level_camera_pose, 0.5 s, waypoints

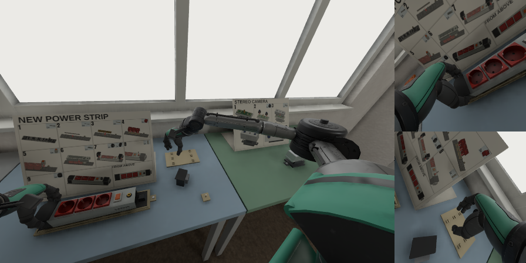R -71 403 445, -1 100 0, -79 0 62, 42, tips 15 18 124, 23 75 126, 6 75 125, -10 40 66, -22 39 59. L -412 455 196, 0 100 -1, 29 -1 -96, 52, tips 15 -12 124, 24 -80 125, 6 -80 125, -10 -43 56, -22 -42 51. Base. Camera 508, 5 55 83, 100 -9 0
R482601361499600500421500562042t500500500i500500500m500500500r500500500l500500500 L397614299500600499529499404052t500500500i500500500m500500500r500500500l500500500 B500500500

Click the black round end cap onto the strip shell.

R482601361500600500421500562042i500501500l500500499 L397617299500600499528499404038t503475496i499512498m500512498r500501501
